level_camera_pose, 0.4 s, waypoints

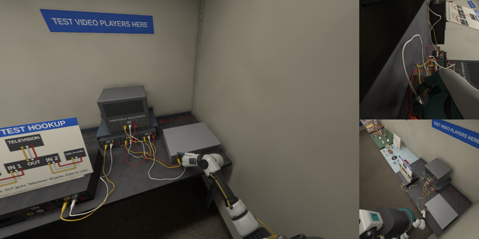R 42 642 489, -16 69 70, -98 -7 -16, 0, tips 15 45 122, 23 63 126, 5 40 64, -10 38 59, -36 95 107. Base. Head -21 32. Camera 688, 0 56 83, 100 -1 0
R511661372484569570402493484000t500500500i500500500m500500500r500500500l500500500 B500500500 E500500

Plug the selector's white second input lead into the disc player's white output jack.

R511662372486571569401495485012t498486503i500509500r500500501l503501500
